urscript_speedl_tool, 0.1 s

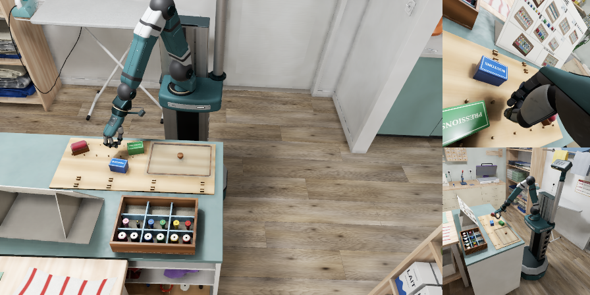R -391 1067 987, 0 100 -1, -60 -1 -80, 6, tips 16 34 123, 21 53 125, 4 58 125. Base. Camera 1133, 4 73 68, 100 -6 0

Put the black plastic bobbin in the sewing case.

speedl(in_tool([0.082, 0.050, -0.080, -0.01, 0.02, -0.23]), a=5)
rq_move(240)
set_thumb([0.000, 0.000, 0.000])
set_index([0.000, 0.000, 0.000])
set_middle([0.000, 0.000, 0.000])
set_base([0.000, 0.000, 0.00])
